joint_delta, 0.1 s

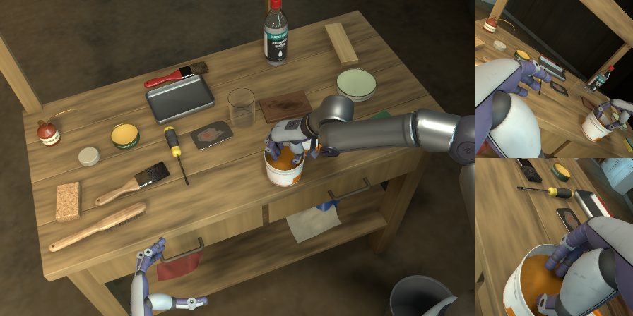R joints -8 29 95 -34 25 17, 616 -228 86, 0 0 -100, 98 21 0, 34, tips 17 26 137, 25 77 139, 5 77 138, -14 77 134. L joints 15 31 72 60 70 -25, 561 202 201, -19 -93 -31, -98 20 0, 106, tips 15 27 126, 30 -130 128, 5 -131 128, -19 -131 124. Camera 172 389 1143, 42 -41 -81, -76 -65 -7

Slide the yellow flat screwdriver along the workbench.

R500500500500500500501t500500500i500500500m500500500r500500500 Lt501501500m500500500r500499501
